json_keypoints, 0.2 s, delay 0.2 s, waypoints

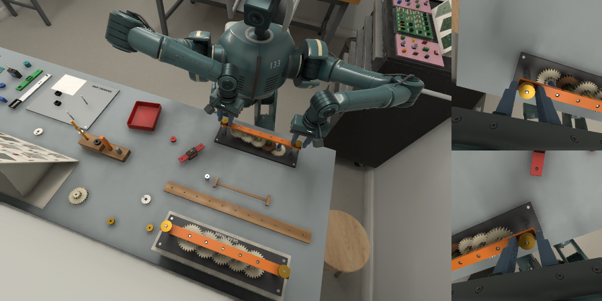R 264 -103 106, 0 0 -100, -46 -89 0, 32. L 348 169 107, 0 -1 -100, -23 -97 1, 32. Base. Camera 791 -119 785, -50 3 -86, -3 100 5
{"right": {"points": [264.4, -102.9, 226.1, 275.9, -79.7, 106.2, 252.4, -125.5, 106.1]}, "left": {"points": [348.0, 169.4, 227.1, 342.1, 143.4, 107.3, 354.0, 194.1, 107.0]}, "base": [0.0, 0.0, 0.000]}

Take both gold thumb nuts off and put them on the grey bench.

{"right": {"points": [263.6, -102.8, 226.9, 270.1, -94.9, 106.9, 257.6, -110.4, 106.9]}, "left": {"points": [347.6, 169.3, 226.9, 343.0, 159.2, 107.0, 352.0, 178.5, 106.9]}, "base": [-0.1, 0.3, 0.001]}
